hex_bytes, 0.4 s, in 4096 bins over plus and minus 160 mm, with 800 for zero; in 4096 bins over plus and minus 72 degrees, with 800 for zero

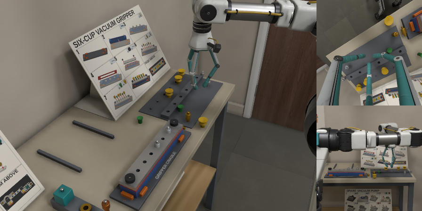R 133 582 929, 0 100 -2, -100 0 -2, 27, tips 0 -20 200, 17 10 199, -17 10 200. Base. Camera 659, -1 59 81, 100 2 0

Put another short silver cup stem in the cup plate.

4485FF8797FD7F17FFD80800800800800800800800800800800800800
